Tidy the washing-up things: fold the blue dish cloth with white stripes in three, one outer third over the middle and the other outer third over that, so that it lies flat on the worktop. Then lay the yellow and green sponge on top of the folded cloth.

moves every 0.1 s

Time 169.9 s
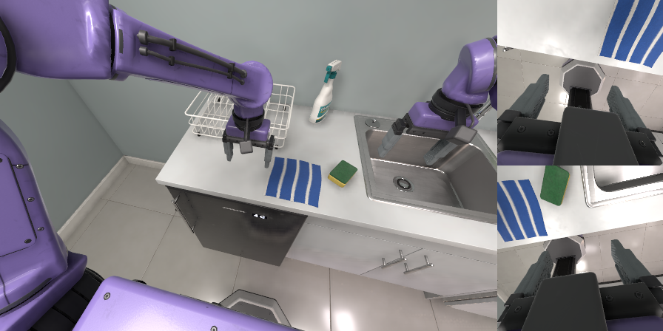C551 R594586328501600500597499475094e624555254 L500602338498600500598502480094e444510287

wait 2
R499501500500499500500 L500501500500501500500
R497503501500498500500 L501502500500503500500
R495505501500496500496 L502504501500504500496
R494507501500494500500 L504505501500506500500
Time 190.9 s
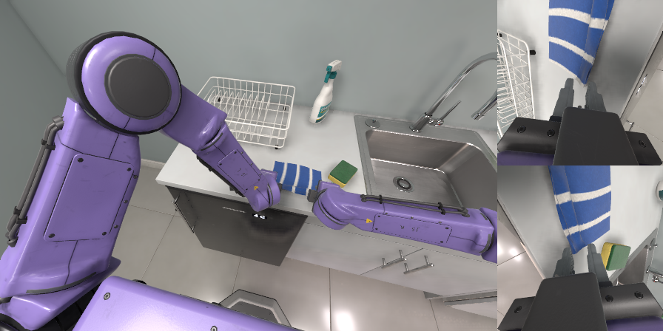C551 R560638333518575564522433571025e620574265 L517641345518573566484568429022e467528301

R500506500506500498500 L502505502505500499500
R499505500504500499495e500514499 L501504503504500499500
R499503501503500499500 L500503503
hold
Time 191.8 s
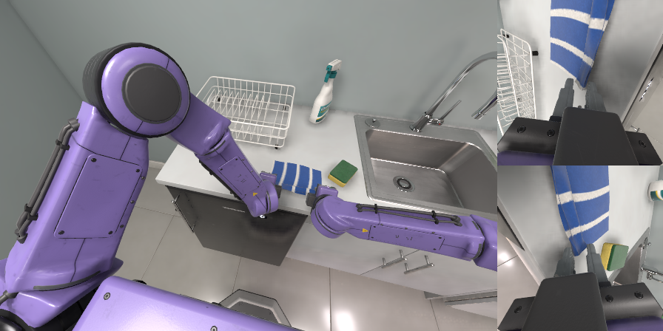C551 R559640333519570569521428567023e620577265 L518643346519569570484572433022e468530302

hold
L500500501
L501500503
L501501504
L501501505
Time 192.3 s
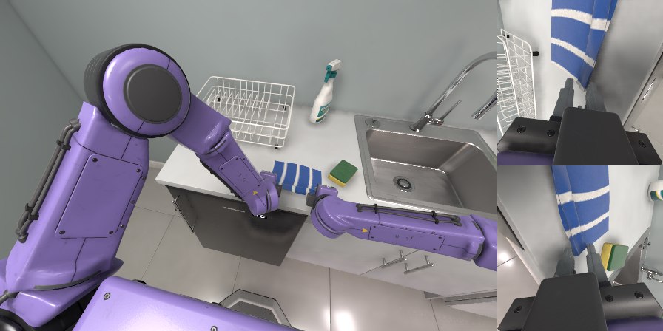C551 R559640333519570569521428567023e620577265 L518643347519569570484572433022e468530302

L501501505
L501500505500499500500
L501499504
L501499504
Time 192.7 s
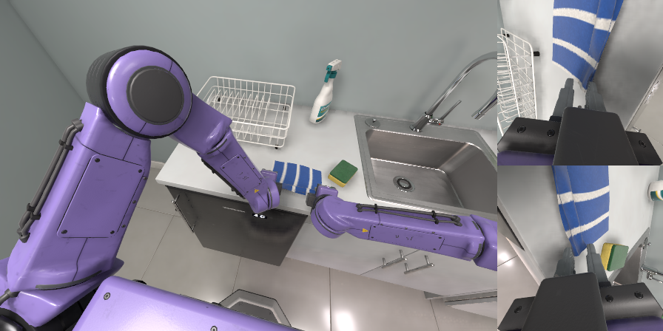C551 R559640333519570569521428567023e620577265 L518643349518569570485572433022e468531303

L501500504
L501500504
L500501503
L500500502
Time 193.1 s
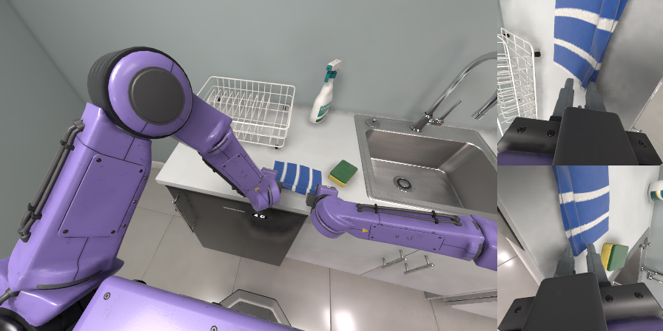C551 R559640333519570569521428567023e620577265 L518643350518569570485572432022e469531303

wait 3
R500500500
R501501501e501506497
R501501502499500500500
R502501503e502510496
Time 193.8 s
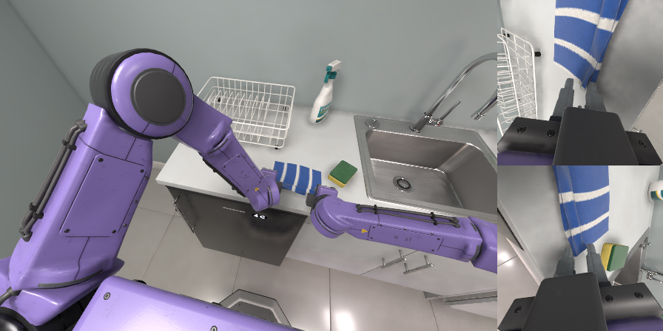C551 R560641334519570569521429567023e621580264 L518644351518569570485572432022e469532303

R502502503
R502501504 L500500501
R502500505
R501500506 L501500502
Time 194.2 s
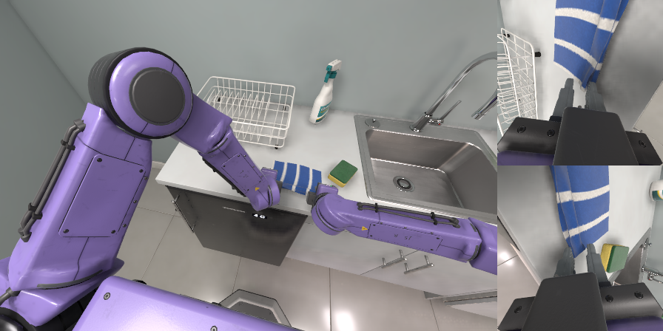C551 R560640335519570568521429567023e621581264 L518643351518569570485572433022e468531303

R501500506
R501500505 L501500501499501500500
R502500505 L501500501
R501501505
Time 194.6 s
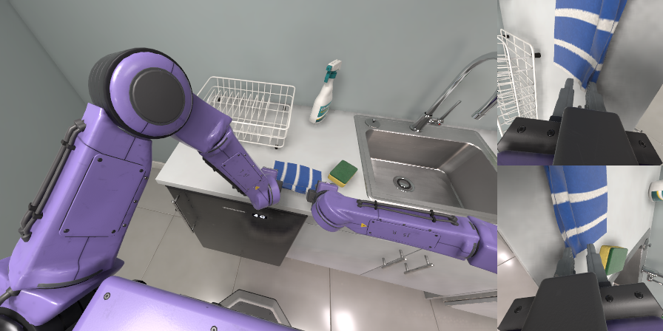C551 R561641337519570568521429567023e620581264 L519643351519570569484572432022e468531303

R501501504 L501500501
R500501503
R500500502 L500499501
R500499502 L500499501
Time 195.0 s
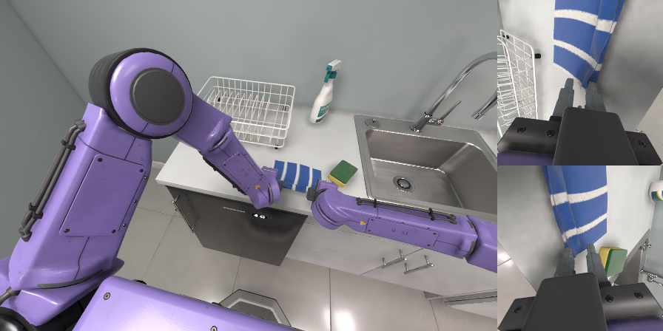C551 R561641338519570568521429567023e620581265 L519643352519570569484572432022e468532303

hold
hold
hold
L500501500499500501500
L501501500497500501505
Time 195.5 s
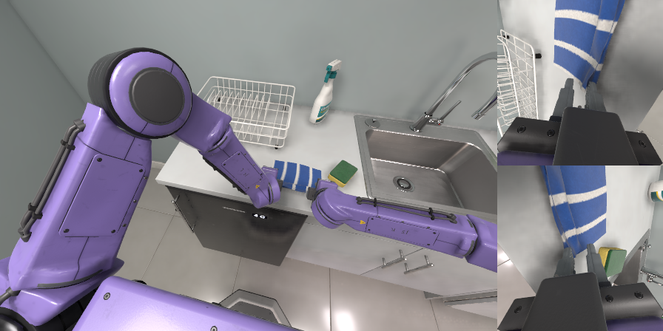C551 R561641339519570568521429567023e620581265 L519643352519570569484572432022e468531303

L501501500494500502500
L500501500492500502500
L500501500490500503500
L499502500489499503500
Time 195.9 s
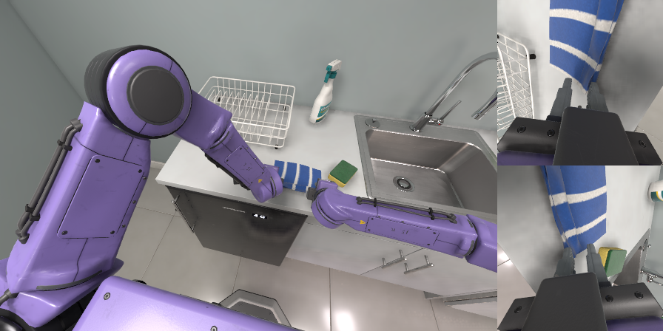C551 R561641339519570568521429567023e620581265 L519644352517576563483565426027e469530302

L500501501488499504500
L501501500488500504500
L502501501488500503500
L501503501488500503505
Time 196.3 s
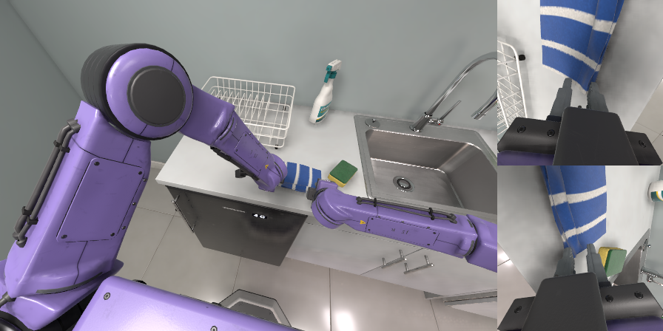C551 R561641339519570568521429567023e620581265 L520644352513585552480553418027e469529301

L500503501488500503500
L500503501488501503500
L500502502490501503500
L500501503492500502500
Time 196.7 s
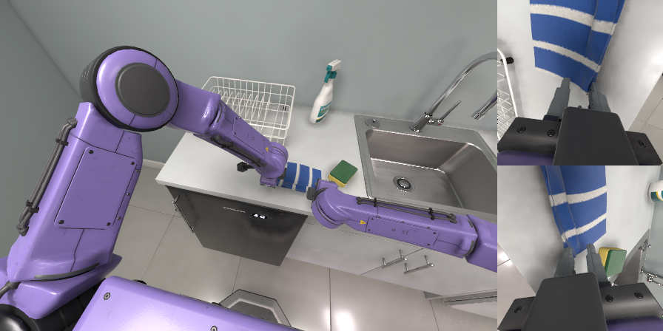C551 R561641338519570568521429567023e620581265 L520645353510592539478540411032e462534308

L501501505
L501501506
L501501505499500500503
L501499505
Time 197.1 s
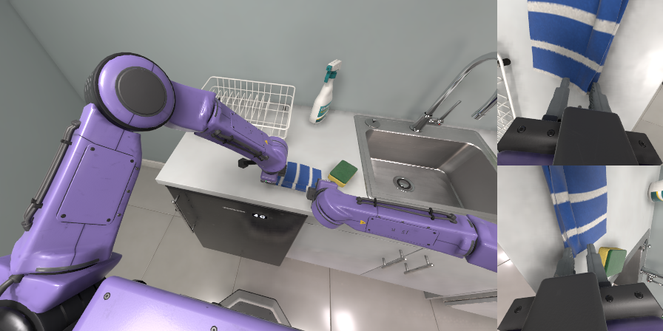C551 R561641339519570568521429567023e620581265 L520645355509593535478536409035e460537310

R500500500 L501499503500500500495
L500499501
hold
hold
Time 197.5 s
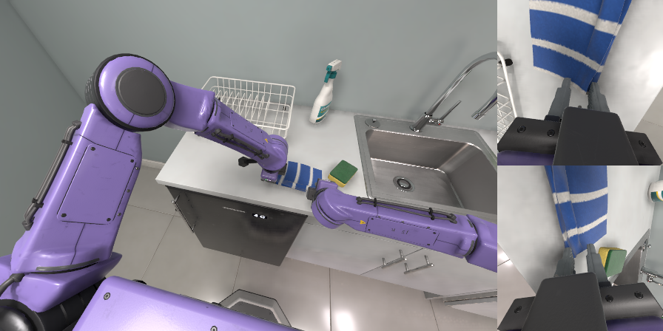C551 R561641339519570568521429567023e620581265 L520645355509593535478536409030e459537310

hold
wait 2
L500500500501500500500
L501499501502500499500
L501498502503500499500
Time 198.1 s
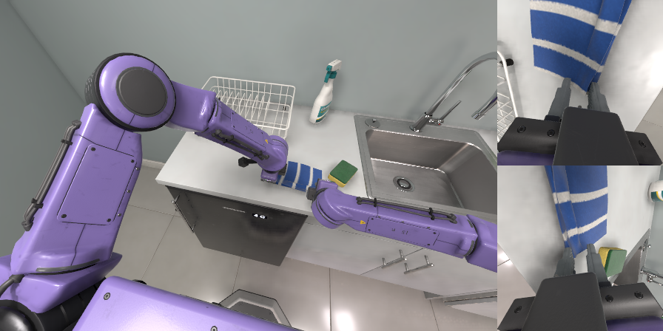C551 R561641339519570568521429567023e620581265 L520645355509593536478537410030e460537310

L501497503504500499500
L501497504505500499500
L501496504506500498500
L502495504507500498500
